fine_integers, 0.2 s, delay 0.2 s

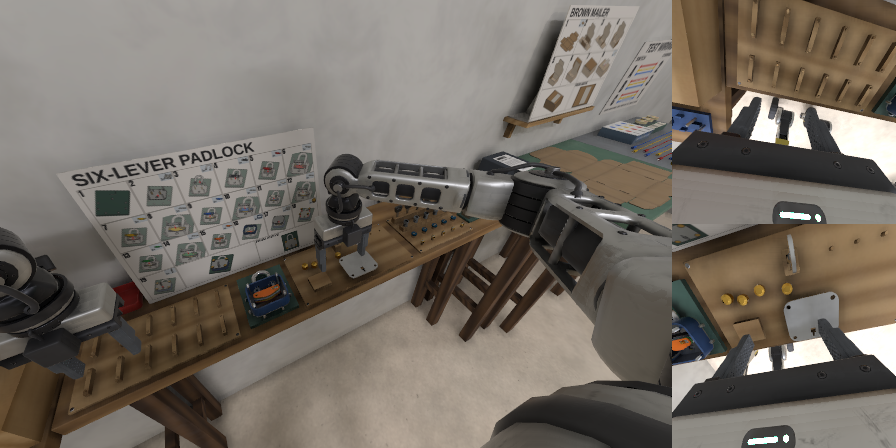R 468 -215 60, 0 0 -100, 6 -100 0, 91. L 412 207 92, 0 0 -100, 6 -100 0, 61. Base. Camera 117 -36 487, 70 -32 -64, -42 -91 0
46848,-21541,5956,-31378,-919,-33,9056,41182,20735,9187,-31395,-944,30,6142,0,0,0

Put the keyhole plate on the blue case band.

46864,-26148,4511,-31405,-912,-23,9056,41183,20741,9188,-31388,-944,28,6142,-2,-3,-3
